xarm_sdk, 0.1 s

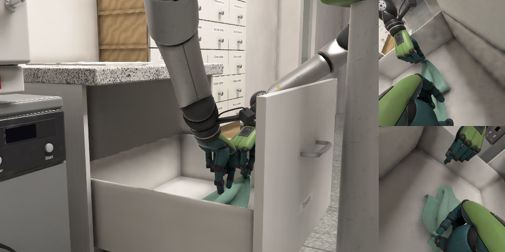R 359 41 589, 0 0 -100, -22 98 0, 0, tips 14 40 123, 16 55 124, 7 45 63, -10 43 56, -22 42 51. L 229 240 629, -7 2 -100, -44 90 5, 20, tips 15 -22 124, 15 -71 126, 6 -44 74, -10 -40 66, -21 -39 60. Camera -442 842 923, 79 -59 -17, -60 -80 0
right.set_servo_cartesian([359.0, 41.0, 589.2, -179.8, -0.3, -167.4])
right.set_gripper_position(0)
right.move_thumb(14.3, 40.1, 122.6)
right.move_index(16.4, 54.8, 124.1)
right.move_middle(6.6, 44.7, 62.7)
right.move_ring(-10.1, 42.8, 55.9)
right.move_little(-21.8, 41.6, 51.2)
left.set_servo_cartesian([229.2, 239.7, 628.8, 177.2, -3.0, -153.8])
left.set_gripper_position(177)
left.move_thumb(15.0, -22.5, 124.5)
left.move_index(15.0, -71.3, 125.6)
left.move_middle(6.3, -43.6, 74.4)
left.move_ring(-9.7, -40.0, 66.2)
left.move_little(-20.9, -38.7, 59.6)

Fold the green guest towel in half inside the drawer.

right.set_servo_cartesian([363.2, 18.6, 576.9, -179.6, -0.1, -166.9])
right.move_thumb(19.8, 73.2, 104.5)
right.move_index(23.8, 21.5, 103.8)
right.move_middle(6.6, 44.8, 62.7)
right.move_ring(-10.6, 42.3, 56.5)
right.move_little(-21.3, 41.5, 51.6)
left.set_servo_cartesian([236.9, 225.2, 614.6, 178.9, -2.4, -153.9])
left.set_gripper_position(174)
left.move_thumb(15.2, -22.8, 124.8)
left.move_index(14.9, -71.1, 125.6)
left.move_middle(6.2, -43.8, 73.8)
left.move_ring(-9.7, -40.0, 66.3)
left.move_little(-21.5, -38.7, 59.5)
